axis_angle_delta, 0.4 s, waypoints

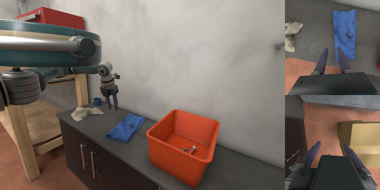R 294 23 117, 0 0 -100, 0 -100 0, 80. L 12 554 136, -8 26 -96, 96 29 0, 31. Camera 508 107 433, -53 79 -31, 82 57 5

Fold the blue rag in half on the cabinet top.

done
